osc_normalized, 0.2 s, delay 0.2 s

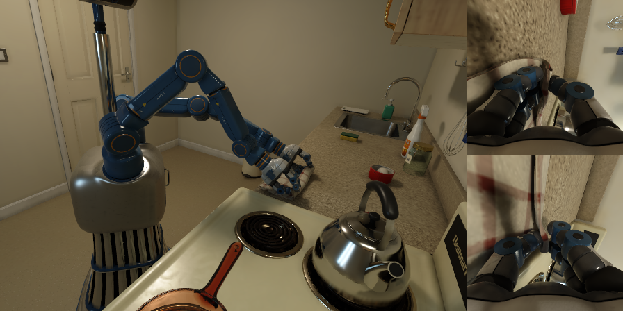R 593 -397 34, 69 -50 -53, 42 -31 85, 4, tips 0 -15 116, 16 12 121, -16 13 120. L 735 -254 33, 70 -63 -35, 26 -24 94, 2, tips 0 13 116, 16 -12 118, -16 -12 119. Camera 157 -1069 471, 28 87 -40, 96 -27 8

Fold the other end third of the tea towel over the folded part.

[0.025, -0.020, 0.017, 0.000, 0.000, 0.000, 0.13, 0.000, -0.040, -0.008, 0.000, 0.000, 0.000, -0.001, 0.007, -0.002, 0.015, -0.007, 0.033, -0.039, -0.045, 0.008, 0.08, 0.000, -0.006, -0.001, 0.000, -0.034, -0.012, -0.002, -0.034, -0.016]
